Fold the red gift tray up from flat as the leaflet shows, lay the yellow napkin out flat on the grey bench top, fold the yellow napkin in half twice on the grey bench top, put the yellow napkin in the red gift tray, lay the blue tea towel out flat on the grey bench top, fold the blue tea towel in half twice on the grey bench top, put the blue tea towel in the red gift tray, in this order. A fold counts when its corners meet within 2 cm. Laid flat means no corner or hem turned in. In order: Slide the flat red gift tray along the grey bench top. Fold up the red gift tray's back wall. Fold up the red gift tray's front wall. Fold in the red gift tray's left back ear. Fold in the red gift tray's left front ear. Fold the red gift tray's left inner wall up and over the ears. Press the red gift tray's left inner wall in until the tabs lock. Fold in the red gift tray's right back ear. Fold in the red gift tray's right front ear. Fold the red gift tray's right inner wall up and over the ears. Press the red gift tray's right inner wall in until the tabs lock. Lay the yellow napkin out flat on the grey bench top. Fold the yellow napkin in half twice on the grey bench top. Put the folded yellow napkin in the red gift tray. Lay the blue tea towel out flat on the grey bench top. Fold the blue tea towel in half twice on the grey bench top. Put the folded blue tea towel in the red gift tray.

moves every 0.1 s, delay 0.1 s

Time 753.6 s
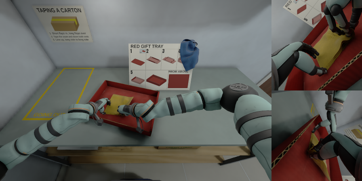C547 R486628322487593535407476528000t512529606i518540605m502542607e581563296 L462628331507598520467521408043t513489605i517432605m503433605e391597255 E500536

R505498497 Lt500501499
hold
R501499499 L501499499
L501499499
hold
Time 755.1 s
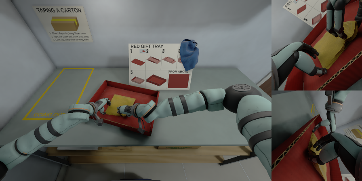C547 R488628321487593535407476528026t513520605i518559606m504558605e583563295 L462628331507598520467521408044t512489605i517432605m503433605e391597255 E500536

Rm500499500
Lt502502500
R501496499 L500498499
R502493499 L500493498
R504487498 L500487498
R506481497 L500483500t499499500
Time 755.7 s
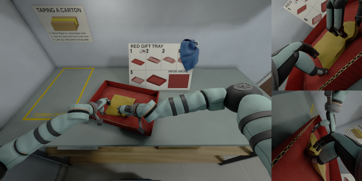C547 R488627321487593535407476528025t513520605i518558605m504558605e584562295 L462628330507598520467522408045t514490605i517432605m503433605e391597255 E500536

R505483497 L501485501
R503491498
hold
hold
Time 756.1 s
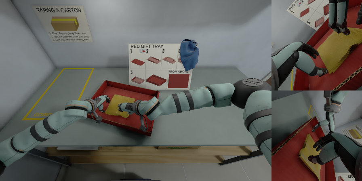C547 R490621321487593535407476528025t513520605i518558605m504558605e586557295 L462623331507598521467522408044t513489605i517432605m503433605e390595256 E500536

hold
R504494498 L503498501t500505500i500494500m500494500
R507488497 L505498503498499501500t500511500i500489500m500488500
R512484498 L507499505496499502500t500512500i500489500m500488500
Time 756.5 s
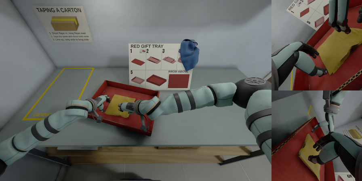C547 R491619320487593535407476528025t513520605i518558605m504558605e587555295 L463623332506598519468520408053t513493605i518427605m503428605e392595258 E500536

R515483498499500500500 L508499508496500502500
R517485499496501497500e507471498 L509499509496500502500
R517487500494502495500 L509498508496500502500
R517489501492503494500 L509498508495500501500
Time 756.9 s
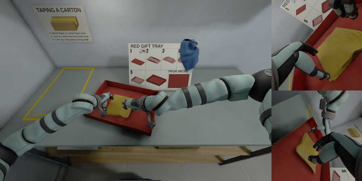C547 R498612320490595530407481531025t513520605i518558605m504558605e591544293 L466623335503599513467513406069t513502605i518421605m503420605e396594264 E500536

R517491501492503493500 L509498508495500501500
R518492502492503493500 L509498508496500502500
R517493502492503494500 L508498507496500502500
R514494502493502495500 L507498506497500501500
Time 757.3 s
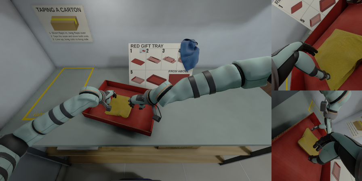C547 R506610320500598519407494536025t513520605i518558605m504558605e590530291 L470623339501600505467505406069t513502605i518421605m503420605e401593271 E500536

R511494501495502496500 L506498504498500501500
hold
hold
hold
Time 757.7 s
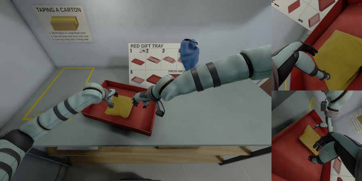C547 R509608321504599514408498538025t513520605i518558605m504558605e589524290 L471623340500600503467503406069t513502605i518421605m503420605e403592273 E500536

hold
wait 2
L500500499499500500500
L500503499
L500504499
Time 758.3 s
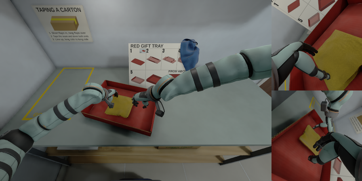C547 R509608321504599514408498538025t513520605i518558605m504558605e588524290 L471624340500600503467503406069t513502605i518421605m503420605e403592273 E500536

L500504499
L500504499
L500504499
L500503499
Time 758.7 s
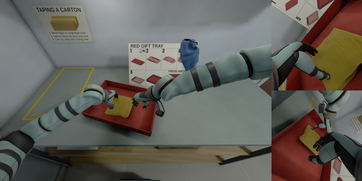C547 R509608321504599514408498538025t513520605i518558605m504558605e588524290 L471626340500600503467502406069t513502605i518421605m503420605e403593272 E500536

L501503499499500500500
L501504499
R501499499 L500504499
L499502499
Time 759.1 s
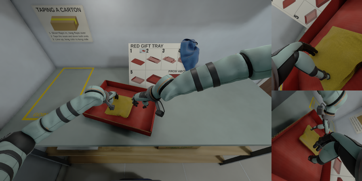C547 R509609321504599514408498538025t513520605i518558605m504558605e588524290 L471629340500600501467501406069t513502605i518421605m503420605e404594272 E500536

L500500499
L500499499
hold
hold
Lt499499500
L500499499
hold
L500500499
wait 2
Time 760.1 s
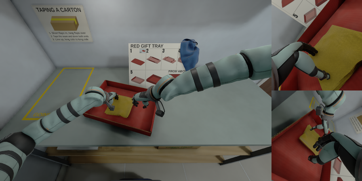C547 R509609321504599514408498538025t513520605i518558605m504558605e588524290 L471629340500600501467501406069t513501605i518421605m503420605e404595271 E500536

hold
L497499500
L495499501t499499499
L495499501
L495499501
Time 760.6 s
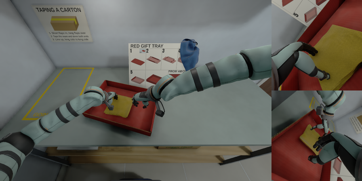C547 R509609321504599514408498538025t513520605i518558605m504558605e588524290 L470629341500600501467501406068t513501604i518421605m503420605e403594271 E500536

L494499501
L494499501
L495499500
L496499500t499500501
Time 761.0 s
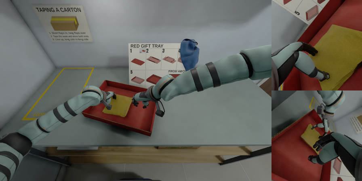C547 R509609321504599514408498538025t513520605i518558605m504558605e588524290 L467629341500600501467501406068t513501604i518421605m503420605e401594270 E500536

hold
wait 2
Lt499501500
L499500500
L496499501
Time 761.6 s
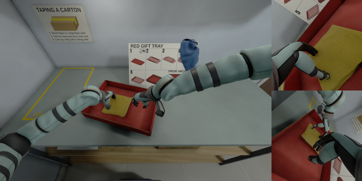C547 R509609321504599514408498538025t513520605i518558605m504558605e588524290 L466629342500600501467501406068t513501605i518421605m503420605e401593270 E500536

L493499502
L492500502
L493499502
L493499503
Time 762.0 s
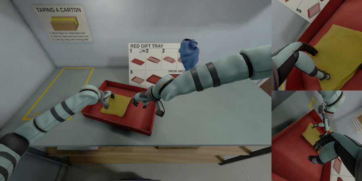C547 R509609321504599514408498538025t513520605i518558605m504558605e588524290 L464629343500600501467501406069t513502605i518421605m503420605e400593270 E500536

L492499503
L492499503t499499500
L493499503
L493499502
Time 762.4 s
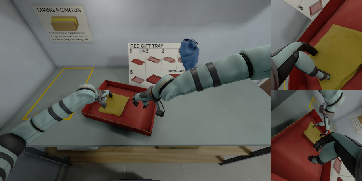C547 R509609321504599514408498538025t513520605i518558605m504558605e588524290 L460629344500600501467501406070t513502605i518421605m503420605e398592269 E500536

L493499502t498498500
L493499503
L493499503
L493499503m501500501
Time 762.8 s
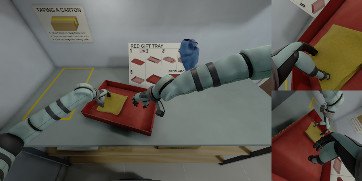C547 R509609321504599514408498538025t513520605i518558605m504558605e588524290 L458629346500600501467501406069t513501604i518421605m503420605e397591269 E500536

L494499502t499499500
hold
L499499500m499500500
hold
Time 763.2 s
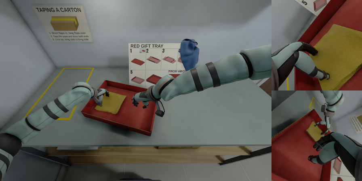C547 R509609321504599514408498538025t513520605i518558605m504558605e588524290 L455629347500600501467501406068t512501604i518421605m504420606e397590269 E500536

L500499499m499501499
hold
Lt499500500
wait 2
L500495499
L500490499m500499500
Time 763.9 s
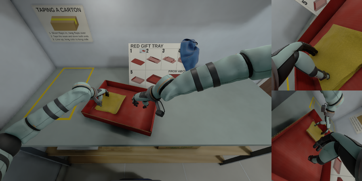C547 R509609321504599514408498538025t513520605i518558605m504558605e588524290 L455629347500600501467501406068t512501604i518421605m503421605e396590269 E500536

L500484499t500501500
L500481499t501500500
L500483499t501500500
L501487499
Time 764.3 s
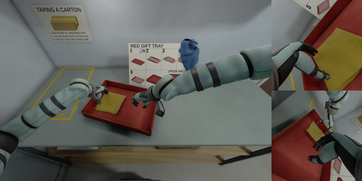C547 R509608321504599514408498538025t513520605i518558605m504558605e588524290 L455622347500600502467502406069t512501604i518420605m503420605e395587270 E500536

L501492499
hold
hold
hold
R505492498t500494500i500506500m500506500e499489497 L501492498t500494500i500506500m500506500
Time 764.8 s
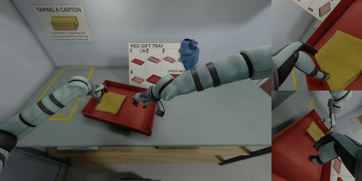C547 R509609321504599514408498538025t513520605i518558605m504558605e588524290 L455621347500600502467502406068t512501604i518420605m503420605e395586270 E500536

R512485496t500493500i500507500m500508500 L501485498t500489500i500512500m500512500
R519478493 L500477496t500488500i500513500m500512500
R525475492 L499473494t500499500i500501500m500501500
R528476492500504501500m500501500 L500471493t500493500i500504500m500502500
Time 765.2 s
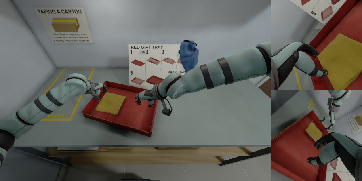C547 R515603320504599515408498538038t513514605i518564605m504565605e592519287 L455615346500600502467502406047t513491605i518432605m503431605e394584271 E500536

R529482491500508503500 L499474490t500497500m500504500
R531488491501510504500 L498477487501501499500m500505500
R532492491501512505500 L496480483503502498500i500501500m500501500
R533495490501513505500 L495483479505503498500t501492499i500506500m500502500
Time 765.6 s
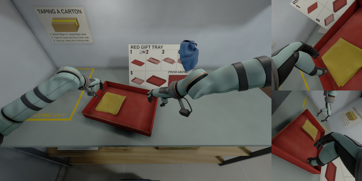C547 R528596316501599516413493549039t513514605i518565605m504566605e605516276 L454605342501600503466504406042t513488605i517434605m503433605e390578271 E500536

R533496490501514505500 L493485476505503498500t500499500i500501500
R534496490501514506500 L492487474505503498500t500495500i500504500m500503500
R534496491501513506500 L491489473505503498500t500503500i500497500m500501500
R533497491501513505500 L491488473505503498500t500502500i500498500
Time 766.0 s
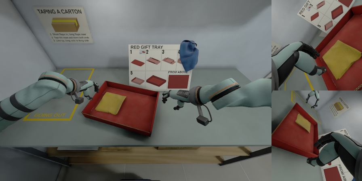C547 R543594313495598518426484566039t513514605i518565605m504566605e621522262 L451599332505599512462513408036t513484604i517437605m503435605e382575262 E500536

R532496491501514505500 L492487473505504498500m500499500e484494474
R533496492501514505500 L492488473505504498500
R531496492501513505500 L492490474504503497500
R525496493501510504500 L493491478504502498500
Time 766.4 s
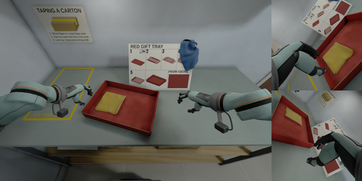C547 R557592309491597521443477579039t513514605i518565605m504566605e630526245 L447593320509598519458521412039t513486604i518435605m503435605e374571250 E500536

R518497495501507503500 L495493484503502499500
R509498498 L498496492
R502499499500502500500 L499499498
hold
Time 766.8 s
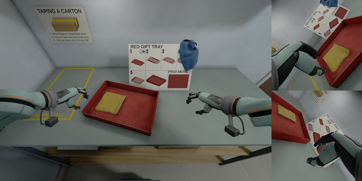C547 R563592308489597523452474584039t513514605i518565605m504566605e633528235 L446591315511597523456525414039t513487604i518435605m503434605e371567242 E500536

R500499499500500500500
hold
hold
hold
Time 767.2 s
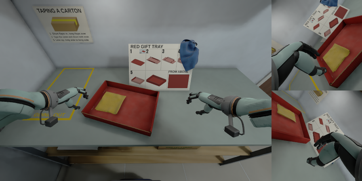C547 R563592308489597523452474584039t513514605i518565605m504566605e633528234 L446591315511597522456525413039t513487604i518435605m503434605e371567241 E500536

hold
R499499500
L499499499
hold
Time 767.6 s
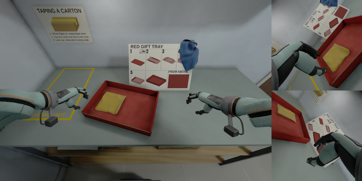C547 R563592308489597523452474584039t513514605i518565605m504566605e633527235 L445591315511597522456525413039t513487604i518435605m503434605e371567241 E500536

hold
hold
B500498500
B500493500
B500487500
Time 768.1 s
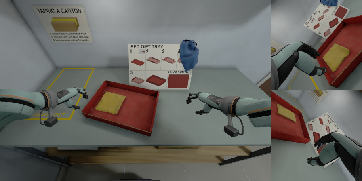C547 R563592308489597523452474584039t513514605i518565605m504566605e634527235 L446591315511597522457525413039t513487604i518435605m503434605e372567241 E500536

B500480500
B501472500
B501465500
B501459500
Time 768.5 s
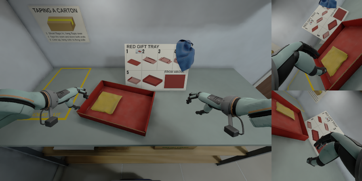C547 R564592308489597523452474584039t513514605i518565605m504566605e636528235 L446591315511597522457525413039t513487604i518435605m503434605e374567241 E500536

B501454500
B501448501
B501443501
B501439500
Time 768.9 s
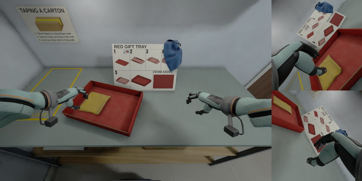C547 R563592308489597523452475584039t513514605i518565605m504566605e637527235 L446591315511597522457525413039t513487604i518435605m503434605e375567241 E500536

B501436500
B501433500
B501431500
B501429500
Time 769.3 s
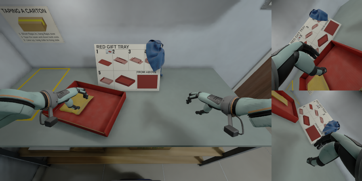C547 R563592308489597523452474584039t513514605i518565605m504566605e633527235 L445591315511597522456525413039t513487604i518435605m503434605e371567241 E500536

B502429500
B502429501
B501430501
B501432500
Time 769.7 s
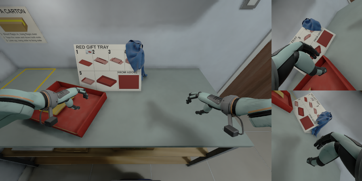C547 R563592308489597523452474584039t513514605i518565605m504566605e632527235 L445591315511597522456525413039t513487604i518435605m503434605e370567241 E500536

B501435500
B501437500
B501441500
B501446500
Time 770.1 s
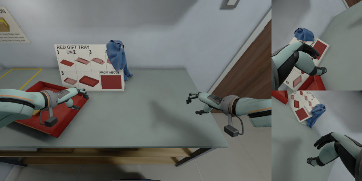C547 R563592308489597523452474584039t513514605i518565605m504566605e635527235 L445591315511597522456525413039t513487604i518435605m503434605e373567241 E500536

B501451500
B501457500
B501463501
B501469501
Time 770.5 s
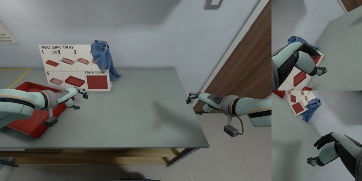C547 R563592308489597523452474584039t513514605i518565605m504566605e634527235 L445591315511597522456525413039t513487604i518435605m503434605e371567241 E500536

B500475500
B500482500
B500490500
hold
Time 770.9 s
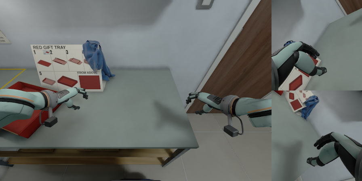C547 R563592308489597523452474584039t513514605i518565605m504566605e632527235 L445591315511597522456525413039t513487604i518435605m503434605e370567241 E500536

hold
hold
hold
hold
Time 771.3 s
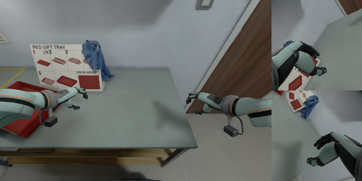C547 R563592308489597523452474584039t513514605i518565605m504566605e633527235 L445591315511597522457525413039t513487604i518435605m503434605e371567241 E500536

L499493505502499499500t500499500i500501500m500501500
L495487512504499498500m500500501
L491481519506498498500t500494500i500504500m500502500
L489477523508497497500t500498500i500502500
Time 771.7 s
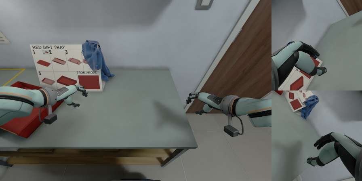C547 R563592308489597523452474584039t513514605i518565605m504566605e633527235 L444588319512596526458529414038t513486604i517436605m503435605e371567242 E500536

L489474526509497496500t500496500i500502500
L490473527510497497500t500490498i500506499m500504499
L490473526510496497500t500499500i500501500m500501500
L489473526509496496500t500502500m500502500
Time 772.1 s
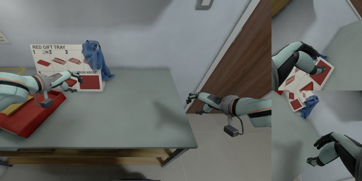C547 R563592308489597523452474584039t513514605i518565605m504566605e633527235 L439577332516591539464542417027t513479604i517440605m503438605e372568246 E500536

L490475528509497496500
L491477529510497497500
L491480530510496498500e511513519
L493482530509496497500
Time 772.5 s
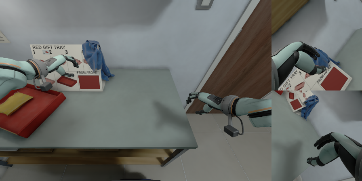C547 R563592308489597523452474584039t513514605i518565605m504566605e633528235 L435566345518584552470555422031t513482604i517439605m503439605e376571253 E500536

L493483532508497497500
L493483533509497498500
L494486534509496498500
L495487535509496498500
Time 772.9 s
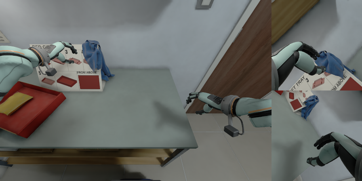C547 R563592308489597523452474584039t513514605i518565605m504566605e633527234 L432559360519576562476565428031t513483604i517439605m503439605e382574262 E500536

L495488536509496498500
L494489535508496498500
L495492529507497498500
L496494520505498499500
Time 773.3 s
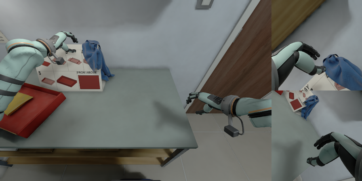C547 R563592308489597523452474584039t513514605i518565605m504566605e633527234 L430554375518569570482573434031t513483604i517439605m503439605e388575270 E500536

L498496509503498500500
hold
hold
hold
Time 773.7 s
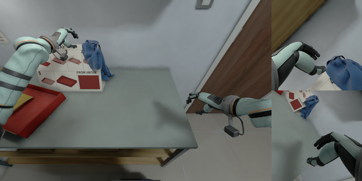C547 R563592308489597523452474584039t513514605i518565605m504566605e633527234 L429553381517565574484576437031t513483604i517439605m503439605e391576273 E500536

hold
hold
L500499500
L502500502501501500500
L503501503
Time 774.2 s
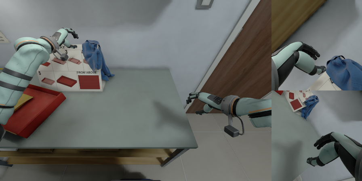C547 R563592308489597523452474584039t513514605i518565605m504566605e633527234 L429553381517565574484576437031t513483604i517439605m503439605e391576273 E500536

L502501503
L502501503501500499500
L503501503
L503501503501501500500
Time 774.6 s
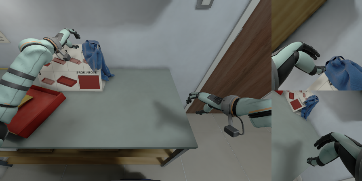C547 R563592308489597523452474584039t513514605i518565605m504566605e633527234 L430554383518564575484577438031t513483604i517439605m503439605e393576274 E500536

L503501503
L502500503501500500500
L503500503501500500500
L503501503
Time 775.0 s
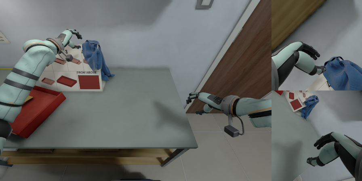C547 R563592308489597523452474584039t513514605i518565605m504566605e633527234 L432555385518563575483578439031t513483604i517439605m503439605e394577276 E500536

L503502503501501499500
L503501503
L502501503501500500500
L502501503501500500500
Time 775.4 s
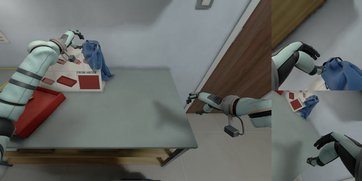C547 R563592308489597523452474584039t513514605i518565605m504566605e633527234 L433557387520562576483578440031t513483604i517439605m503439605e396578277 E500536

L502501503
L503501503501500500500
L503500502501501500500
L502500502501501500500
